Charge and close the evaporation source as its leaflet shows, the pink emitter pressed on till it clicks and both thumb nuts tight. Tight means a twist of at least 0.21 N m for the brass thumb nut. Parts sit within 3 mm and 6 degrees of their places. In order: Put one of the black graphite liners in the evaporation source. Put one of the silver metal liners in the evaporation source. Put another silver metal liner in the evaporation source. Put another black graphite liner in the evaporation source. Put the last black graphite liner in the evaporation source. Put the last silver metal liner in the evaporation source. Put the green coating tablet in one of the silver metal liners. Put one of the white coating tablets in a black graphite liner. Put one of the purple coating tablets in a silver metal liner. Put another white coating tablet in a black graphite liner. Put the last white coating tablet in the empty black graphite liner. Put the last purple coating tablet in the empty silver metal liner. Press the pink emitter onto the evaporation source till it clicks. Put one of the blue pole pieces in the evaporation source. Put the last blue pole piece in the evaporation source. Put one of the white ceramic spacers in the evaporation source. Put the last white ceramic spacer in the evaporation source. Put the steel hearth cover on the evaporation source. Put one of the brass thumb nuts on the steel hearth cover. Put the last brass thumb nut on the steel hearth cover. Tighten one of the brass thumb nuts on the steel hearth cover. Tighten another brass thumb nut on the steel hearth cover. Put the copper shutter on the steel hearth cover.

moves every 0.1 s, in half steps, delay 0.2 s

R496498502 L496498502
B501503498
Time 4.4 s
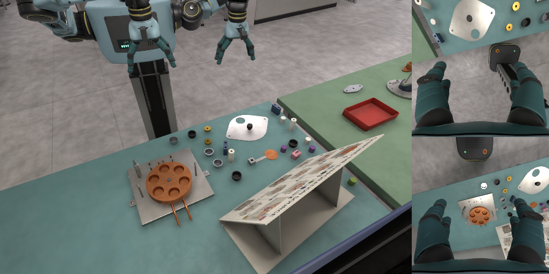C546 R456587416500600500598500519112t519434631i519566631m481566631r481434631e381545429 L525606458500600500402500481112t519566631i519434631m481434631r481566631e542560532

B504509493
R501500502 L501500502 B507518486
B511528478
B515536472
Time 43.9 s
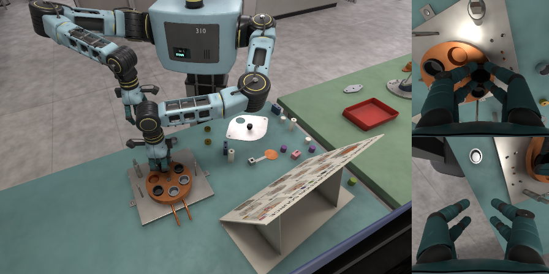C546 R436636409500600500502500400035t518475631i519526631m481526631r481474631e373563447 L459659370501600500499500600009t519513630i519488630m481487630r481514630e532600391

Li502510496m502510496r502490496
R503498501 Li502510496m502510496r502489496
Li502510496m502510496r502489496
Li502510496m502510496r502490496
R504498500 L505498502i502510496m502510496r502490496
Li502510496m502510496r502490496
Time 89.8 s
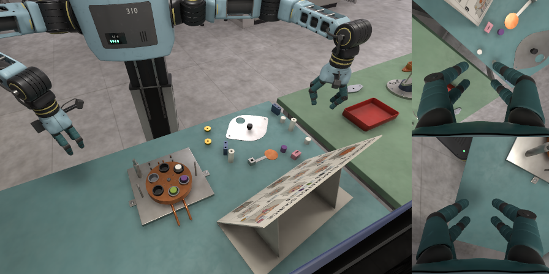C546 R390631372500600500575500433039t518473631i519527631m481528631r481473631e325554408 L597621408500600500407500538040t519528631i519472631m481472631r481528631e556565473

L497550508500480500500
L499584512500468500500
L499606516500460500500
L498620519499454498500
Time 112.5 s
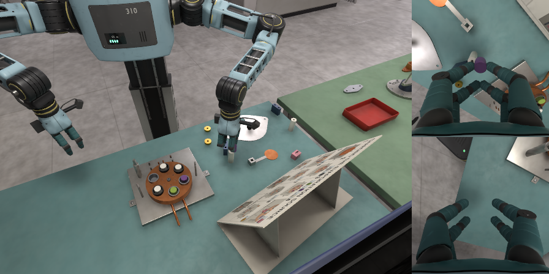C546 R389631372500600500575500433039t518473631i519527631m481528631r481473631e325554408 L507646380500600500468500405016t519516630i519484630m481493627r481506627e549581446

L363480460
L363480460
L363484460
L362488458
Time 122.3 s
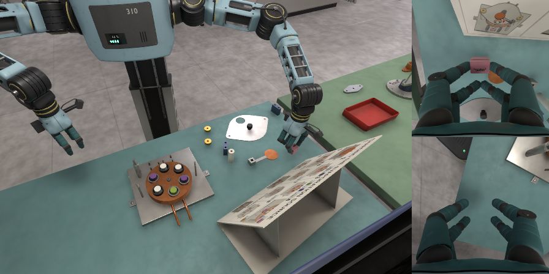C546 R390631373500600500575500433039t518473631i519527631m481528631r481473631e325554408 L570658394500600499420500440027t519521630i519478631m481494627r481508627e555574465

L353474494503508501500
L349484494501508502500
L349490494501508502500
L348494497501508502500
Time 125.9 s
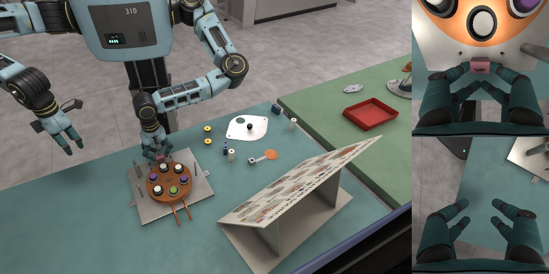C546 R389631372500600500575500433039t518473631i519527631m481528631r481473631e325554408 L451662388500600500409500458027t519521630i519478631m481494627r481508627e519599422

L496506500t500480493i500531486m500513493r500486493
L498508501m500513493
L501510502
L502512504
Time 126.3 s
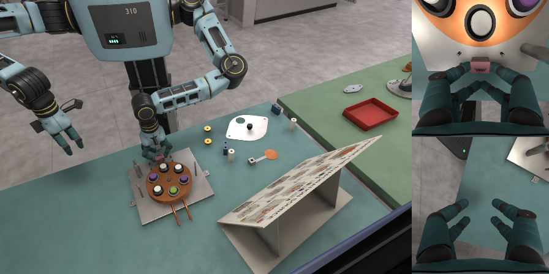C546 R389631372500600500575500433039t518473631i519527631m481528631r481473631e325554408 L451663387501600501409501458026t519520630i519479631m481495626r481506626e518600421

L502512504
L501512502
L501510502
L501510502t500482493i500530486m500512493r500488493
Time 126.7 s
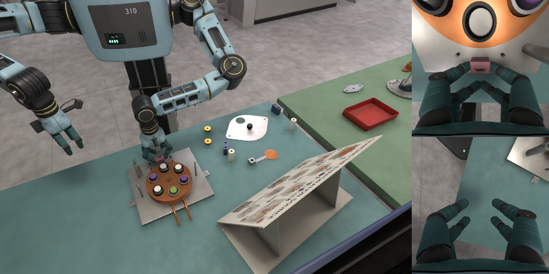C546 R389631372500600500575500433039t518473631i519527631m481528631r481473631e325554408 L451665387501600501409501458026t519520630i519479631m481495626r481506626e518600422

hold
hold
hold
L499506503
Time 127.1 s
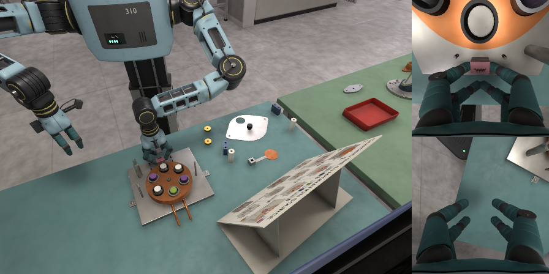C546 R389631372500600500575500433039t518473631i519527631m481528631r481473631e325554408 L451667387501600500409501458026t519520630i519479631m481495626r481506626e518601422

L499508503
L499510503
L501512502
L501512502
L501514502t500482494i500531486m500513493r500486493
hold
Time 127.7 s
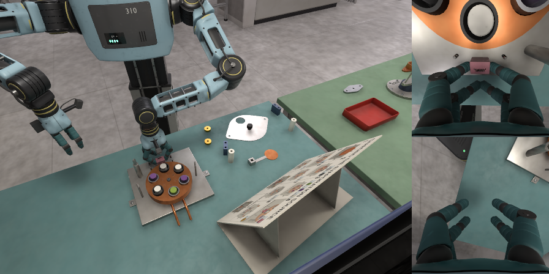C546 R389631373500600500575500433039t518473631i519527631m481528631r481473631e325554408 L451667387502600500409501458025t519520630i519478631m481495626r481506626e517601422

hold
hold
L501504502
L501500502
L501496502
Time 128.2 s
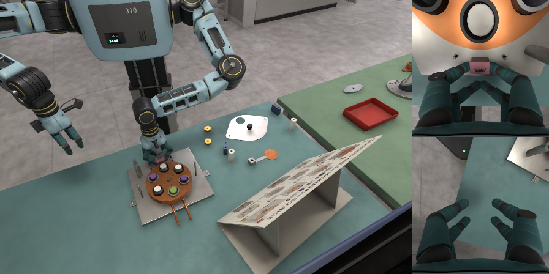C546 R389631373500600500575500433039t518473631i519527631m481528631r481473631e325554408 L451667387502600500409501458025t519520630i519478631m481495626r481506627e517601422

L501494502i500530486r500488493
hold
Lt500482494i500529487m500512494
hold
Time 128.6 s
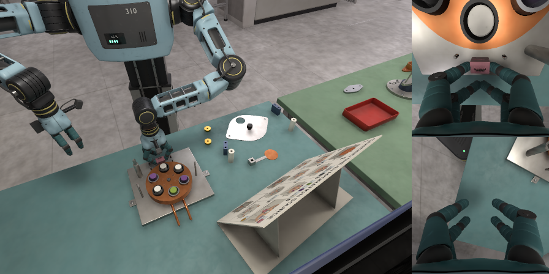C546 R389631372500600500575500433039t518473631i519527631m481528631r481473631e325554408 L451667387501600500409501458026t519520630i519478631m481495626r481506627e518601422

Lt500483494m500511494r500489494
hold
Lt500484494i500528488m500510494r500490494
Lt500492497i500515495m500505497r500495497
L499496503t500499500i500500499m500500501r500499500
L499494503t500502500i500498500m500498500r500502500
Lt500504500i500496500m500496500r500504500
L502480504t500509500i500492500m500485502r500515502
L504456503i500491500m500483503r500517503
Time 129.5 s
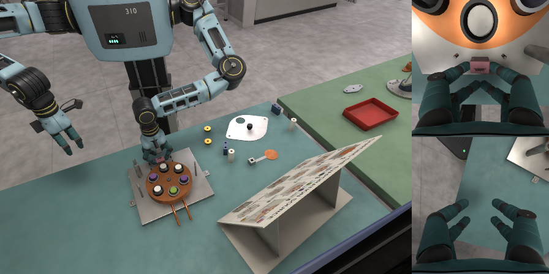C546 R389631372500600500575500433039t518473631i519527631m481528631r481473631e325554408 L451666387501600501409501458031t519522631i519475631m481493627r481508627e518601422

L519428511t500503500i500497500m500484503r500515503
L541410524i500501500m500490502r500510502
L572412540500498500500m500494501
L598428556r500504501
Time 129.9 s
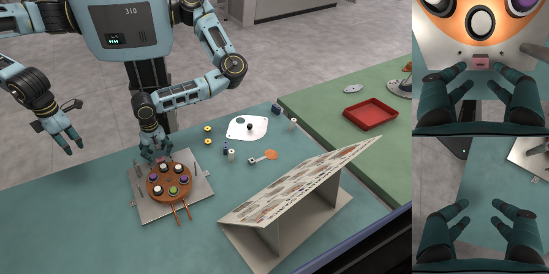C546 R389631372500600500575500433039t518473631i519527631m481528631r481473631e325554408 L452659388501600500409501458044t519529631i519469631m481476630r481524630e521597422

L617450566502496499500m500498500
L627472572502496499500
L628488574502496499500
L629498573502496499500
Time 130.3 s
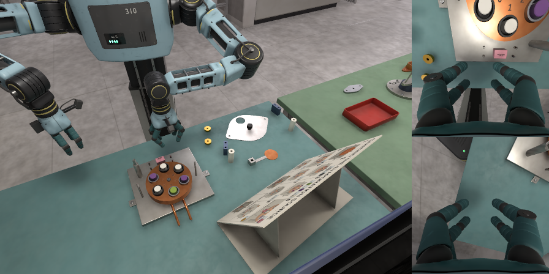C546 R389631372500600500575500433039t518473631i519527631m481528631r481473631e325554408 L467647396501600499410500457042t519529631i519471631m481472631r481528631e538591433

L630504575502496499500
L630508575502496499500
L629510576502496499500
L629512576502496499500
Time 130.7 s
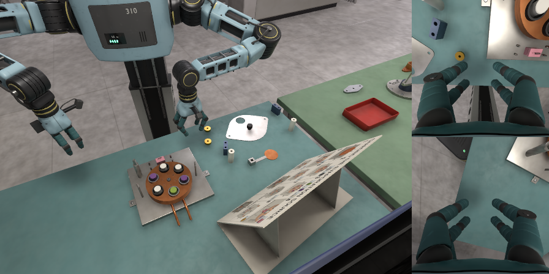C546 R389631372500600500575500433039t518473631i519527631m481528631r481473631e325554408 L488647408500600499411500455042t519529631i519471631m481472631r481529631e551581455

L628512574502496499500
L628512574502494499500
L628512574
L629510573e478416601
